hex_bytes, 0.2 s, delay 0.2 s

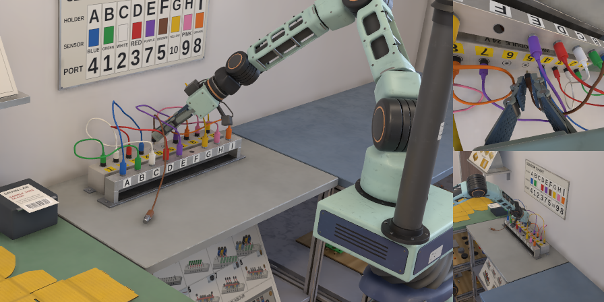R -103 743 1832, -70 71 9, -12 1 -99, 13. Base. Camera 855, 4 39 92, 100 -9 0

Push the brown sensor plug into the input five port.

800800800800800800FFF800800800
